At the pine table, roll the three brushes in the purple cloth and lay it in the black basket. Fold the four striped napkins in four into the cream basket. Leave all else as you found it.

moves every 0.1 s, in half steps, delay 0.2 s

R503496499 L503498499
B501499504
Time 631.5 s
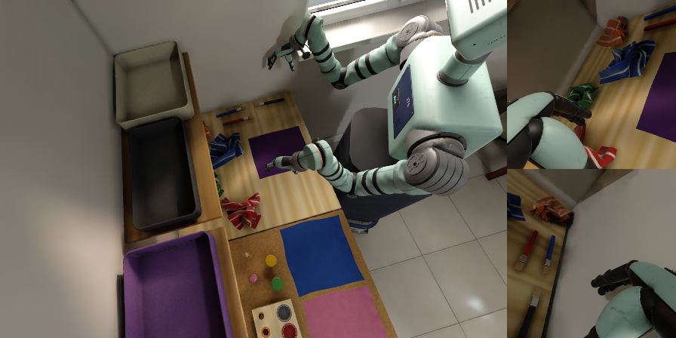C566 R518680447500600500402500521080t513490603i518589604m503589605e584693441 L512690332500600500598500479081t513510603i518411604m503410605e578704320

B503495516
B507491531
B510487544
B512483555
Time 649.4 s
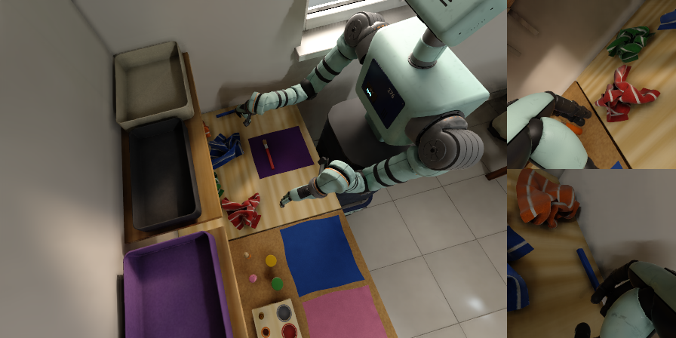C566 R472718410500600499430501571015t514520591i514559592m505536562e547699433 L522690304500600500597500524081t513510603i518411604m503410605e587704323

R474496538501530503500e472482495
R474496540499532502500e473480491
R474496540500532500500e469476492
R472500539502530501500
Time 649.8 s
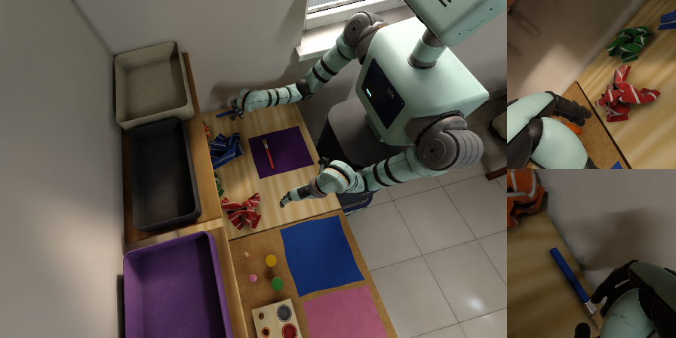C566 R465718419500600500449500586015t514520591i514559592m505536562e541696430 L522690304500600500597500524081t513510603i518411604m503410605e587704323

R470520538502524501500
R473536535499516502500
R484526522
hold
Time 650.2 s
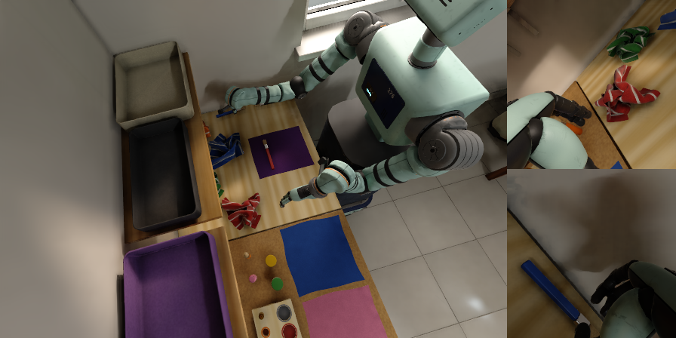C566 R458720427501600500470500595015t514520591i514559592m505536562e535690430 L522690304500600500597500524081t513510603i518411604m503410605e587704323

hold
hold
hold
R502498501
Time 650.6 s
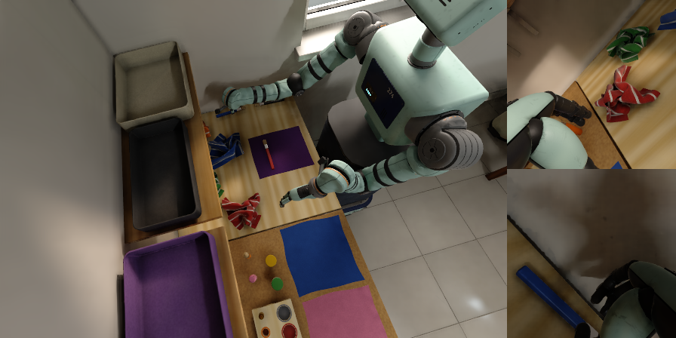C566 R456724430500600500473500596015t514520591i514559592m505536562e533689432 L522690305500600500597500524081t513510603i518411604m503410605e587704323

R501504503
R501512504500498500500
R502516507502496501500
R501518509500496500500
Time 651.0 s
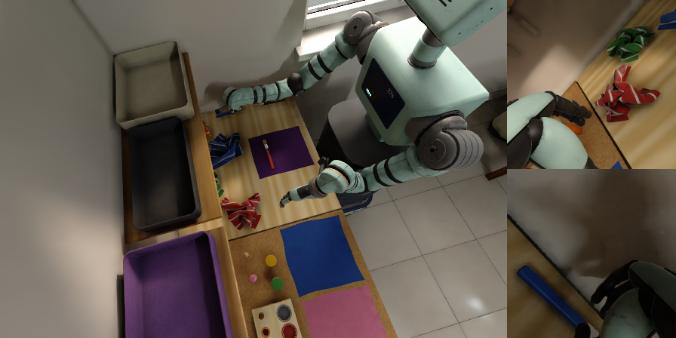C566 R456725430500600500473500596015t514520591i514559592m505536562e533689432 L522690304500600500597500524081t513510603i518411604m503410605e587704323

R499520510500496500500
R499518508500494500500
R500516506
R501514503
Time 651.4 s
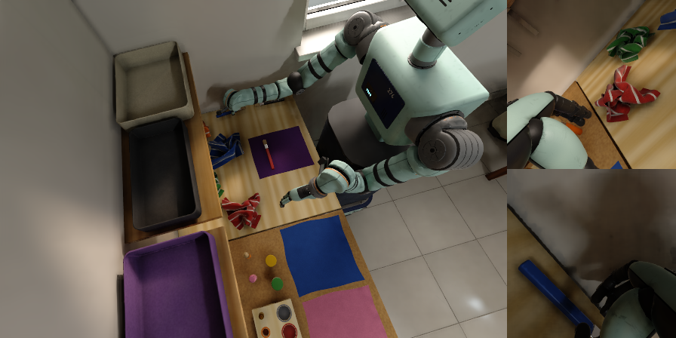C566 R455730432500600500470500595015t514520591i514559592m505536562e534690434 L522690304500600500597500524081t513510603i518411604m503410605e587704323

R502512501
R502512501
R502512501
R502512501
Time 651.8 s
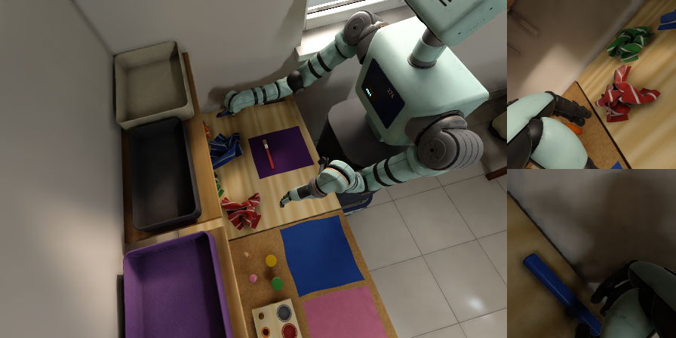C566 R455734433500600500468500595015t514520591i514559592m505536562e534690436 L522690304500600500597500524081t513510603i518411604m503410605e587704323

R503510499
R503502499
hold
hold
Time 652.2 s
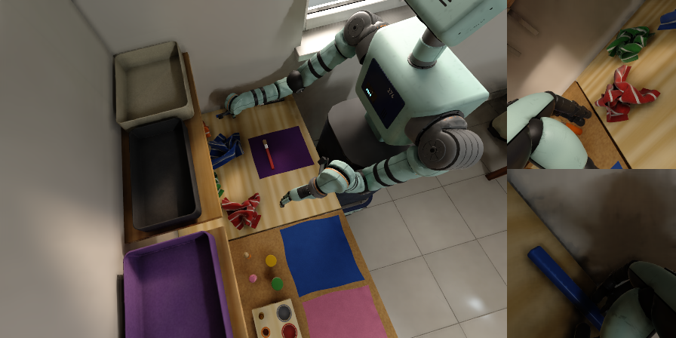C566 R455737433500600500468500595015t514520591i514559592m505536562e534690436 L522690304500600500597500524081t513510603i518411604m503410605e587704323

Rt501505500i501495500
hold
hold
Ri500495500
Ri500495500
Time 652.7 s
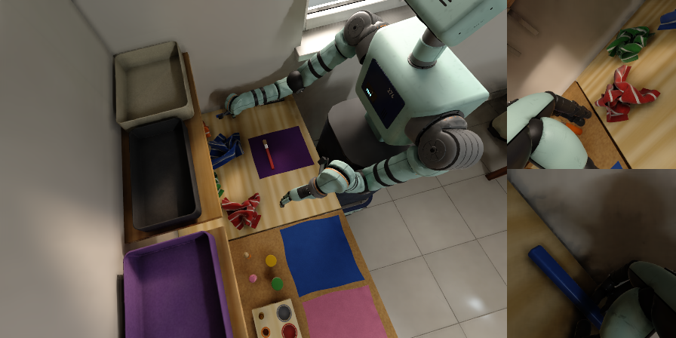C566 R455737433500600500468500595009t514523591i515555592m505536562e534690436 L522690304500600500597500524081t513510603i518411604m503410605e587704323

Rt500501500i500495500
Rt500502500i501495500
Rt500503500i501495500
Rt500500499i500499499
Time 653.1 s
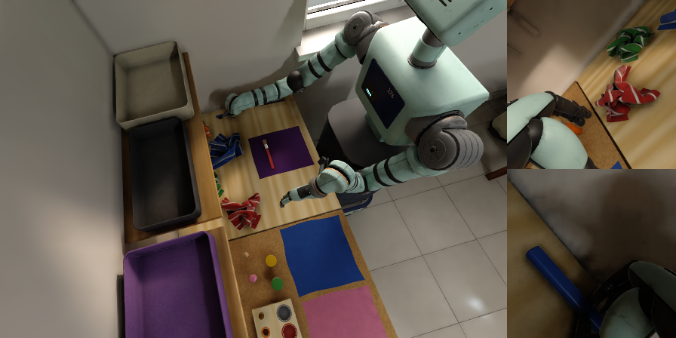C566 R455737433500600500468500595005t515525591i515550592m505536562e534690436 L522690304500600500597500524081t513510603i518411604m503410605e587704323

Rt500503498i500497498m500500498
Rm500500497
Rt501504498i501496498
Rm500500497
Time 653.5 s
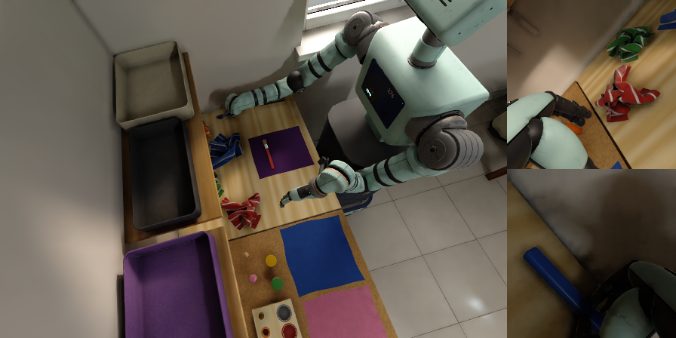C566 R455737433500600500468500595004t514526590i515549591m505536561e534690436 L522690304500600500597500524081t513510603i518411604m503410605e587704323

Rt501504499m500500497
Rt500504499
Rm500500497
hold
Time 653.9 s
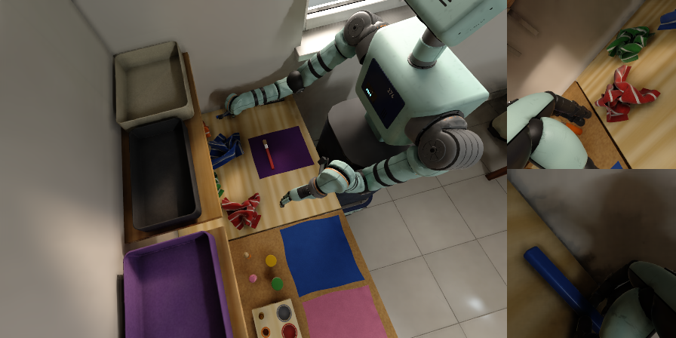C566 R455737433500600500468500595004t515526590i516549591m505536557e534690436 L522690304500600500597500524081t513510603i518411604m503410605e587704323

R503492499
R503484499
R503480499m500501499
R503478499
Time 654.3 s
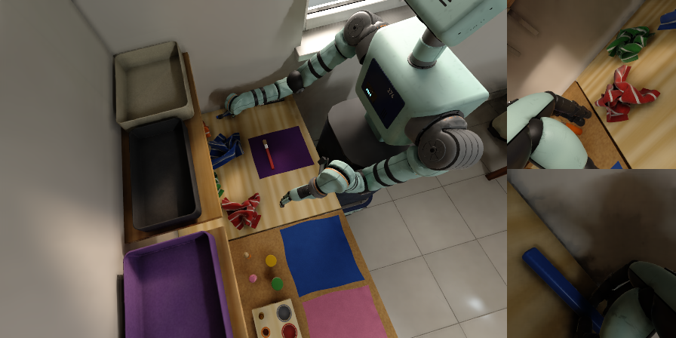C566 R455736433500600500468500595004t515526590i516549591m505536555e534690436 L522690304500600500597500524081t513510603i518411604m503410605e587704323

R503478497
R503480499
R509472492500494500500
R519458481500486500500
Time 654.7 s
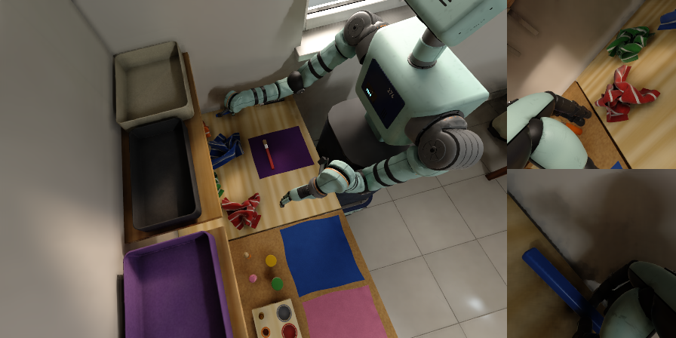C566 R455732433500600500468500595004t515526590i516549591m505537554e534690435 L522690304500600500597500524081t513510603i518411604m503410605e587704323

R526450473502480501500
R529450470502478501500
R531462466500474500500
R532482460501472498500e523516506
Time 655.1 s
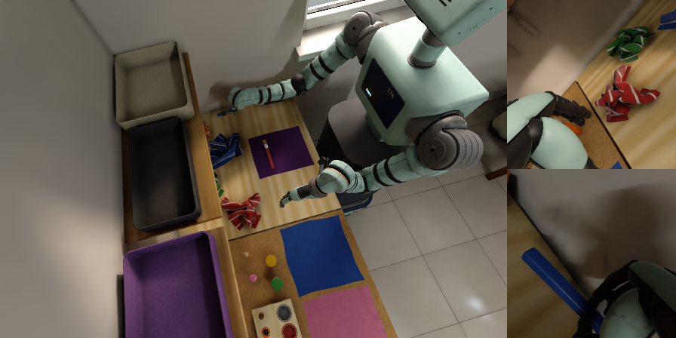C566 R459724428499600500457499590004t515526590i516549591m505537554e538693435 L522690304500600500597500524081t513510603i518411604m503410605e587704323

R536496457501470498500e524516510
R538500456499468497500e527518509
R539498454498468499500e527516509
R539498454500470500500e524514510
